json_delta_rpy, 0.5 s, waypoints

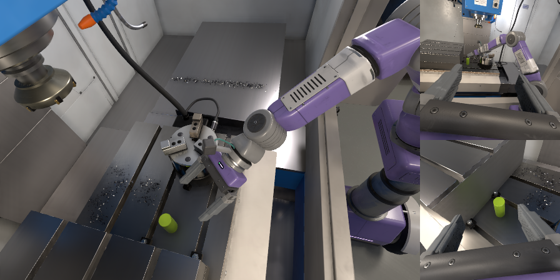R 411 -734 166, 58 -60 -55, -72 -69 1, 94. L 379 64 436, -16 -99 -7, -99 16 -4, 94. Camera 567 -608 639, -55 -23 -80, -25 96 -10

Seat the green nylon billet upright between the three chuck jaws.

{"right": {"position": {"x": 38.9, "y": -65.9, "z": -58.7}, "rotation": {"roll": 2.1, "pitch": 1.3, "yaw": -3.6}}, "left": {"position": {"x": -0.3, "y": 0.1, "z": 0.1}}}
